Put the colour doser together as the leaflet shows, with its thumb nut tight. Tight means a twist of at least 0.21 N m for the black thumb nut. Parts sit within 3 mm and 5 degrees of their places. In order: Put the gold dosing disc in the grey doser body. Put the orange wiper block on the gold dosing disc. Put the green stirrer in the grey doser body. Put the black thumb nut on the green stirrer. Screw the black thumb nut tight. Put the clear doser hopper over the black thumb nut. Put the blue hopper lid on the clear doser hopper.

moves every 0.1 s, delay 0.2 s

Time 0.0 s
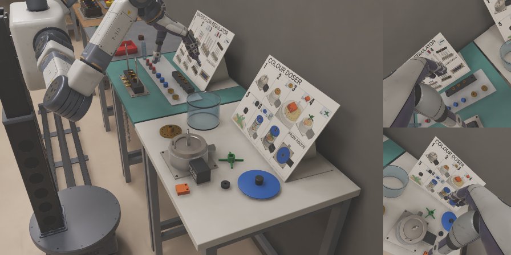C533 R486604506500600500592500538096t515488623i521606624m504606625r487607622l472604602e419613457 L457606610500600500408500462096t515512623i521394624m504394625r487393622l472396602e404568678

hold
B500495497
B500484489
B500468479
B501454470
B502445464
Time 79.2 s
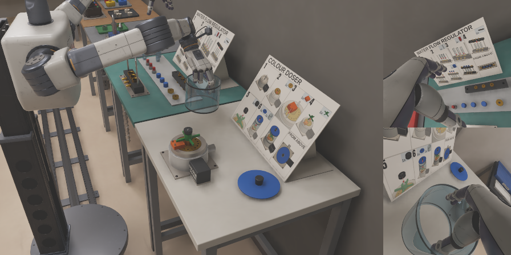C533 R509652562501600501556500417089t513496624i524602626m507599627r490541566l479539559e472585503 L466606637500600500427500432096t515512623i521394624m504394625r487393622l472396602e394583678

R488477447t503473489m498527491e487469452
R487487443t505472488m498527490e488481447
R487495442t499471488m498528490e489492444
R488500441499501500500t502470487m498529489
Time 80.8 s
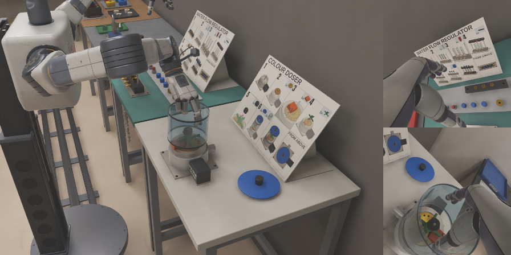C533 R496655505501600500555500417089t512498626i524602626m506603626r490541566l479539559e460582451 L466606637500600500427500432096t515512623i521394624m504394625r487393622l472396602e394583678

R500500501500500499500t505461482
R498503502500500497500t506461482m498532487
R497507503500500495500t506461481
R498514502t505460481
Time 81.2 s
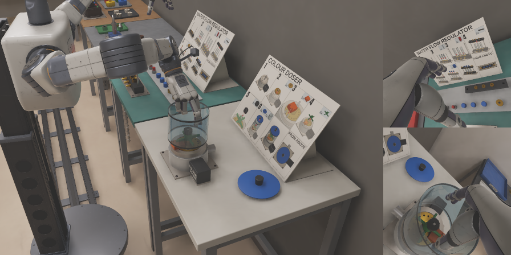C533 R496655505501600500555499417089t512498626i524602626m507603626r490541566l479539559e460582451 L466606637500600500427500432096t515512623i521394624m504394625r487393622l472396602e394583678

R499517501t505459480
R500516500t506459480e504504504
R500513500t507459480
R500512500m497532487
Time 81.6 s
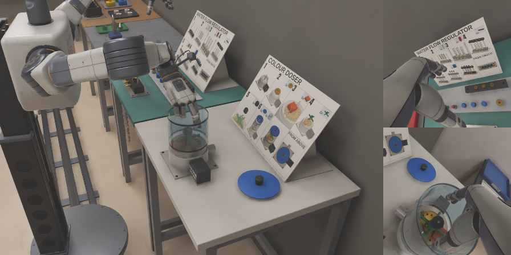C533 R495660506505600500555497417089t514498626i524602626m507603626r490541566l479539559e461584452 L466606637500600500427500432096t515512623i521394624m504394625r487393622l472396602e394583678

R499510500
R500506501
Rt507459480
hold
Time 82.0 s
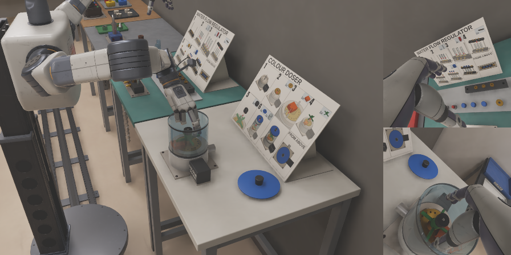C533 R495665506505600500555497417089t515498626i524602626m506603627r490541566l479539559e463585454 L466606637500600500427500432096t515512623i521394624m504394625r487393622l472396602e394583678

hold
R500501500t502490496i500493500m500504497
R500500500t501502499i500490500m500494499
Rt500504499m500491499
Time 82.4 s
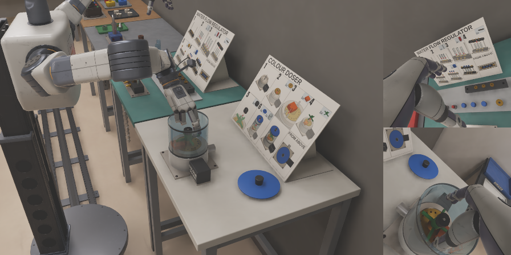C533 R495665506506600499555496417088t515498626i524601626m506602626r490541566l479539559e463585454 L466606637500600500427500432096t515512623i521394624m504394625r487393622l472396602e394583678

R500497500t500504498i500491499m500488500
R500487500t499506499i500490500m500488500
R500476500t499509499i500489500m500488500
R500468500t500511500i500490500m500488500
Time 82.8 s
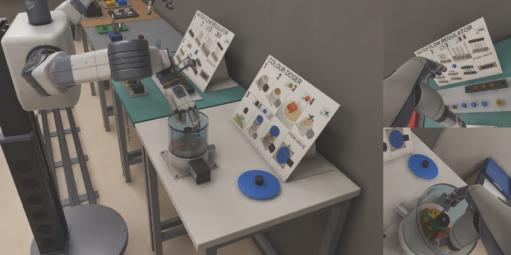C533 R496663506505600500555497417068t515504625i524586625m506589625r490541566l479539559e462585453 L466606637500600500427500432096t515512623i521394624m504394625r487393622l472396602e394583678

R502467499500499500500t500511500i500495500m500495500e490485496
R515475491499497501500t500504500i500497500m500495500e489489490
R530484483499495501500t500503500m500497500
R541493475500494501500t500502500i500497500
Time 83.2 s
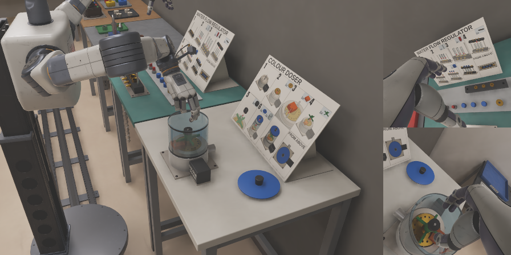C533 R496652506506600500556497417048t515515625i524578626m506580625r490541566l479539559e460581452 L466606637500600500427500432096t515512623i521394624m504394625r487393622l472396602e394583678

R547497472500493501500t501512498i500493499m500494498r500500497l500500498
R547500471500492501500t500504500i500498500m500497500r500499500l500499500
R547502473500492500500t500498500i500502500m500501500l500500501
R546508474500492500500m500503501
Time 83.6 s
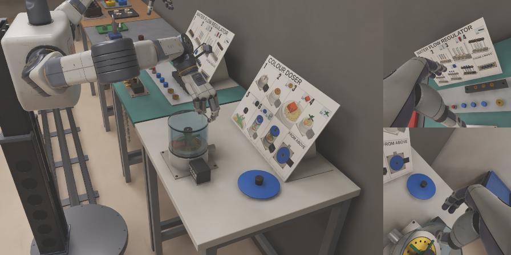C533 R512649496503600500563498422036t516522624i524573625m506574624r490541565l479539558e456582445 L466606637500600500427500432096t515512623i521394624m504394625r487393622l472396602e394583678

R546516474499492500500e504519495
R545525474499492500500
R542532476500492500500
R537538478500492500500
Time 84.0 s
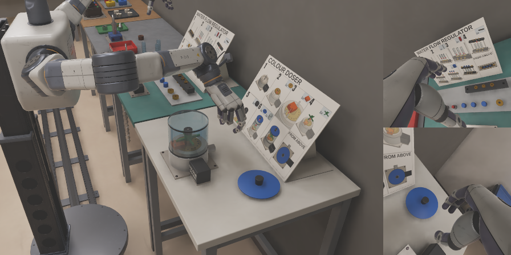C533 R530653485502600500571498430043t515518624i524576625m506576625r490540566l479539560e456588442 L466606637500600500427500432096t515512623i521394624m504394625r487393622l472396602e394583678

R533542481500492500500
R530545483500492500500e511521508
R527545486500492500500e511523509
R520540489500494500500e509528506
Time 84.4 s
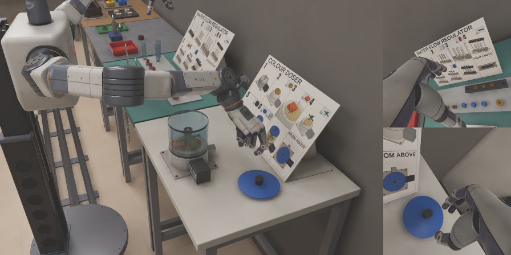C533 R546670475500600500579500439044t515517624i524576625m506576625r490540566l479539560e461598444 L466606637500600500427500432096t515512623i521394624m504394625r487393622l472396602e394583678

R514531493500495500500e506524504
R507518496
hold
hold
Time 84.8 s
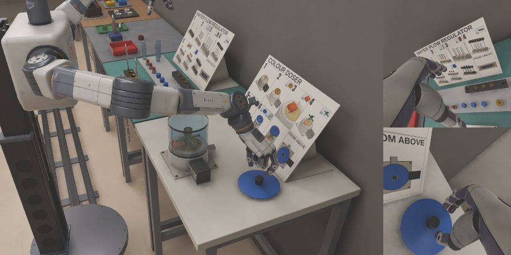C533 R553683471499600500584501445044t515517624i524576625m506576625r490540566l479539560e463607446 L466606637500600500427500432096t515512623i521394624m504394625r487393622l472396602e394583678

hold
hold
R501509500t500506500i500495500m500495500
R500517500
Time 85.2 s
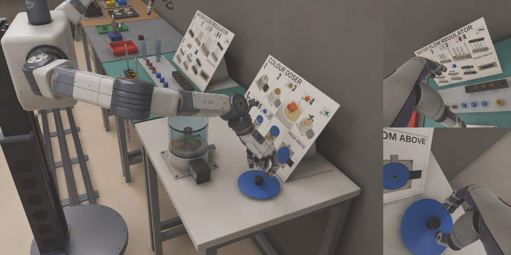C533 R553683471500600500584500445044t515517624i524576625m506576625r490540566l479539560e463607446 L466606637500600500427500432096t515512623i521394624m504394625r487393622l472396602e394583678

R500522501i500495500m500495500
R500520501t500504500i500495500m500495500
R500517500t500503500i500495500m500495500
R500514500t500503500i500495500m500495500
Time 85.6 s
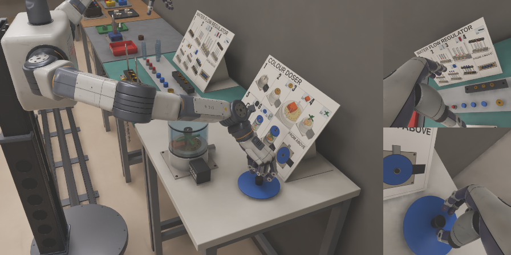C533 R553689472500600500584500445033t515523624i524571625m506571625r490540566l479539560e464609447 L466606637500600500427500432096t515512623i521394624m504394625r487393622l472396602e394583678

R500509500t500504500i500495500m500495500
Ri500495500m500495500
R500501500t500504500i500495500m500495500
Ri500498499m500498499
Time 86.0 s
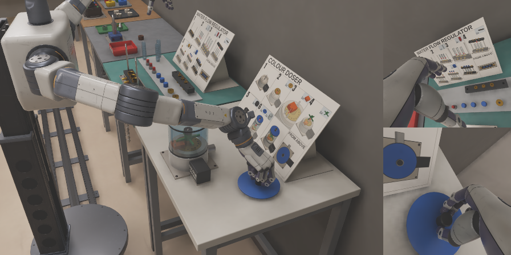C533 R553694471500600500584500445023t515527624i524565626m506565625r490540566l479539560e465612448 L466606637500600500427500432096t515512623i521394624m504394625r487393622l472396602e394583678

Rt501511497i499495498m500496498r500501498l500500498
Rt501519494i498492497m500493496r500500497l501500497
Rt502521493i498490497m500491496
R500493500t502521493i498489497m500490496r500500497l501501497
R500479500r500500497e499487498
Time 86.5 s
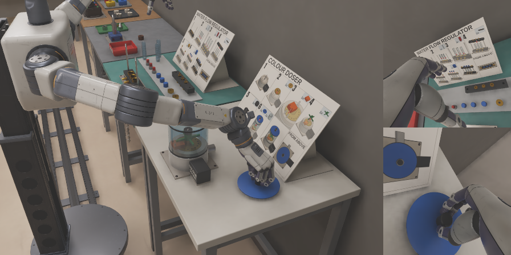C533 R553695472500600500584500445019t516529624i523563625m506563625r490540564l479539558e465613448 L466606637500600500427500432096t515512623i521394624m504394625r487393622l472396602e394583678

R499462501r500500497l500500498
R497449502r500500497l500500498
R492442504
R488441506r500501497l500501498e488474488
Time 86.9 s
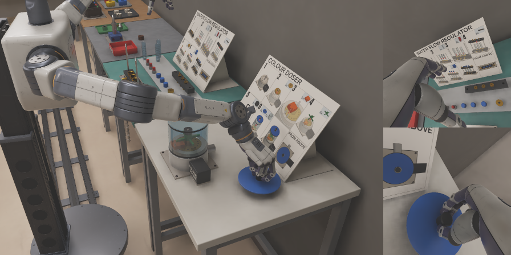C533 R552685472500600500584500445018t516529624i523563625m507563625r490540561l479540555e463606446 L466606637500600500427500432096t515512623i521394624m504394625r487393622l472396602e394583678

R481444510e487475488
R474449515l500501498e486477488
R466457519e486481488
R459465523r500501499l500501498e486483489
